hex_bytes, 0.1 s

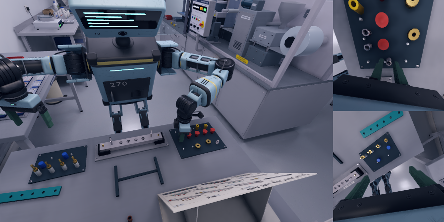R -479 445 437, 0 100 0, -100 1 5, 110. L 110 617 549, 0 100 0, 5 0 -100, 28. Base. Camera 657, 4 63 77, 100 -6 0

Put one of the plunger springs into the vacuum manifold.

8008008008008008000008017FF82D800800800BEC800800800
